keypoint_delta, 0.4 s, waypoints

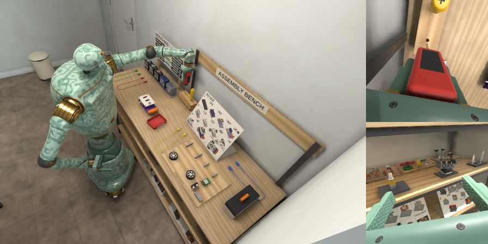R -394 1299 738, 100 7 6, 7 -19 -98, 110. L 118 947 1343, 1 100 -1, -85 0 -52, 42. Base. Camera 2033, 7 74 67, 100 -9 0

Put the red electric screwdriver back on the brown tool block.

R500500500 L503503496508500505492501493 B500500500
